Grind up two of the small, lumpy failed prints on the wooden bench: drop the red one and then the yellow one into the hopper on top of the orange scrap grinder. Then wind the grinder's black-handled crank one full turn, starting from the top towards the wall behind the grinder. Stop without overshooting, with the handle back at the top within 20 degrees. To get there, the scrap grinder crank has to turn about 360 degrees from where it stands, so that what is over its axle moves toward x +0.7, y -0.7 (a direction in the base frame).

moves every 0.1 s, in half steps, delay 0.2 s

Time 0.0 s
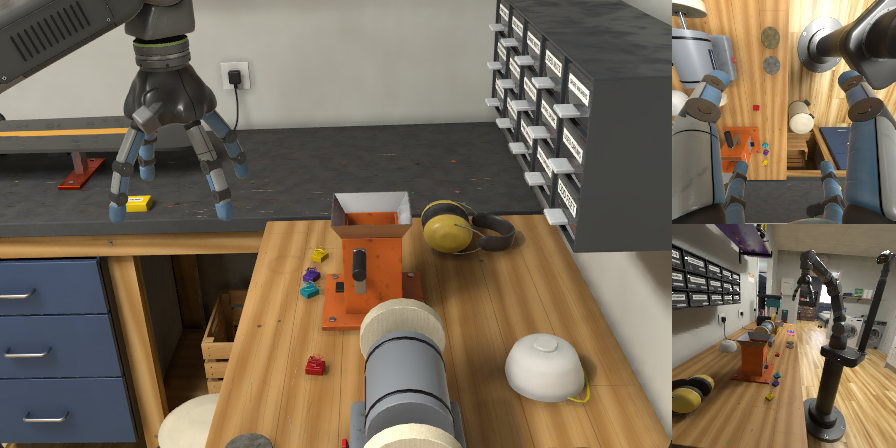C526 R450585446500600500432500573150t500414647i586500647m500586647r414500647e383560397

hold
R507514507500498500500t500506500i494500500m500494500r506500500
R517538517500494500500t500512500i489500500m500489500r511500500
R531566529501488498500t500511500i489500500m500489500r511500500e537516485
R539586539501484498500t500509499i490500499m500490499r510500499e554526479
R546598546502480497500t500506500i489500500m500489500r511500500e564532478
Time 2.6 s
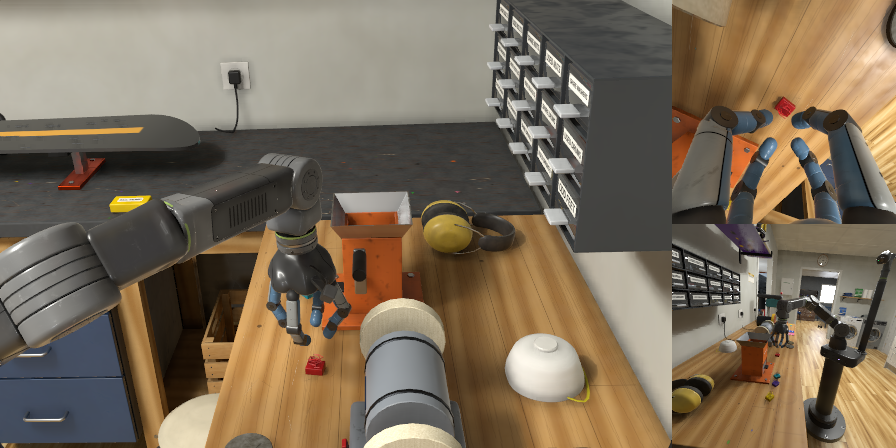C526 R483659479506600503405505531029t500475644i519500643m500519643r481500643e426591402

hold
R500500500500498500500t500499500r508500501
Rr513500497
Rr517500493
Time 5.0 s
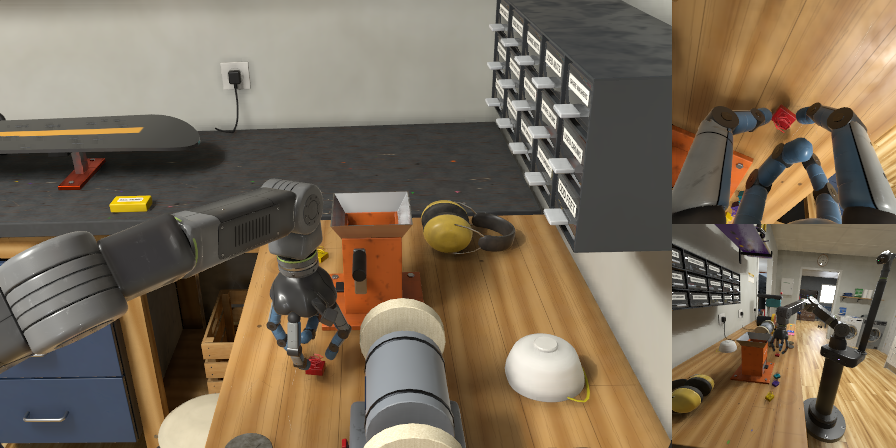C526 R483670479506600503405505532045t500470647i530500646m500530646r520500604e427593402

R500508500
hold
hold
hold
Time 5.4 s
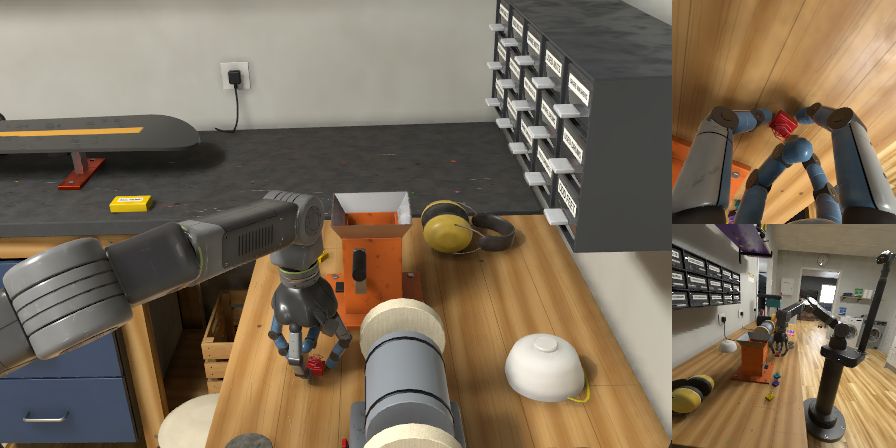C526 R483674479506600503405505532045t500470647i530500646m500530646r520500604e429595402

Rt500513500m500492501
hold
Rm500491501
Rm500492499
Rm500492499
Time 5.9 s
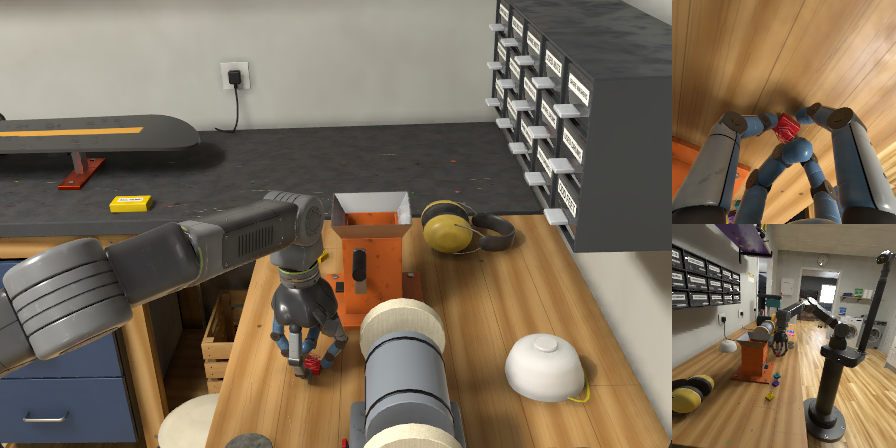C526 R483674479506600503405505532028t500480647i530500646m500525647r520500604e429595402

Rt500502499m500488497
Rt500504498m500486495
Rt500506498m500484494
Rt500509496m500484492
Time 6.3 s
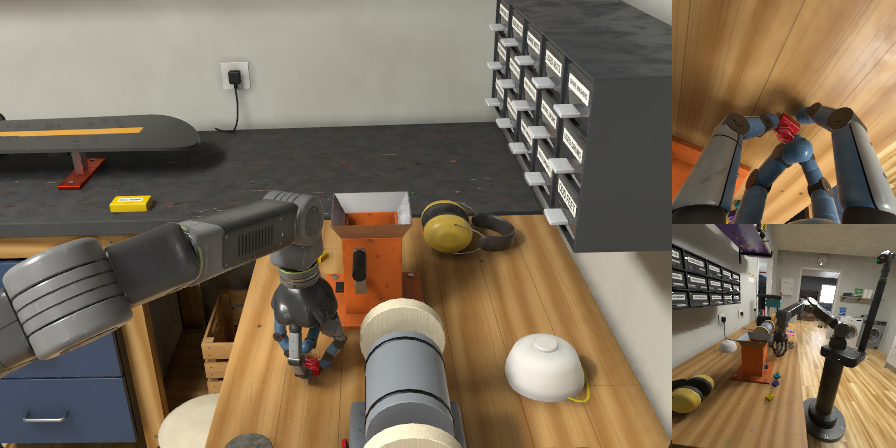C526 R483674479506600503405505532025t500480648i530500646m500520648r520500604e429595402

Rt500511495
hold
hold
R499472502502492497500
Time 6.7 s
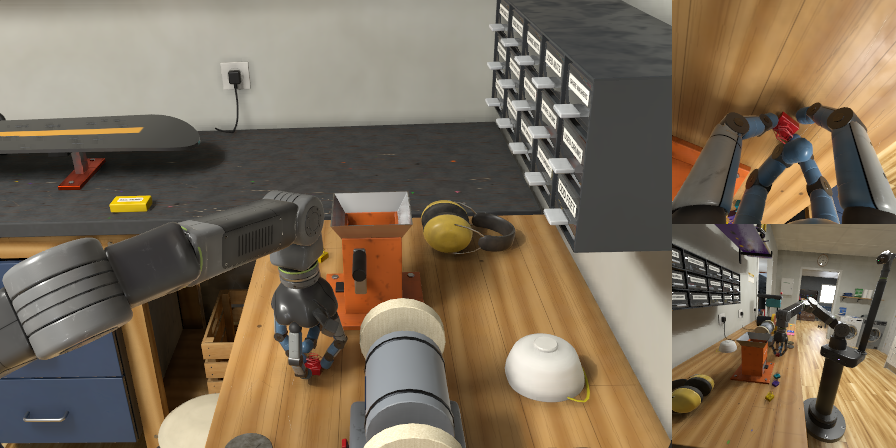C526 R483674479506600503405505532023t500479648i530500646m500518647r520500604e429595402

R499442504505484493500
R501408506505474489500
R502390508505466486500
R506380509506462485500e471462489
